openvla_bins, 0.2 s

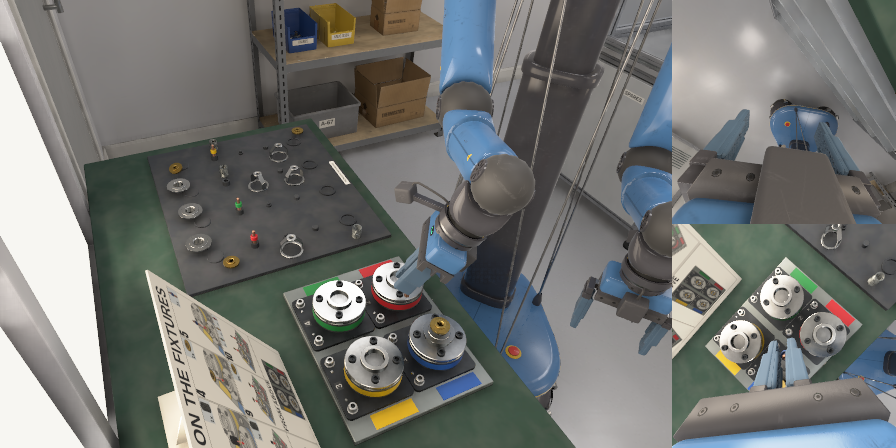R 108 86 765, -44 60 67, 22 -65 73, 12. L 447 174 812, -2 75 66, -87 -34 36, 94. Base. Camera 704, 2 -75 -66

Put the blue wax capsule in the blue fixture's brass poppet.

153 142 114 128 128 128 0 128 128 128 128 128 128 255 128 128 128
